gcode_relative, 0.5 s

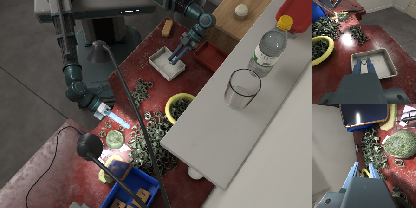R 768 74 121, 49 73 -47, -46 -24 -85, 32. L 455 319 72, 34 -65 -68, -89 -46 0, 16. Camera 1284 80 1399, -42 9 -90, 14 99 3

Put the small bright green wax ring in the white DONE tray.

T2 G91 G1 X-3.1 Y-0.9 Z-7.5 A1.7 B1.2 C-0.3 S13.9
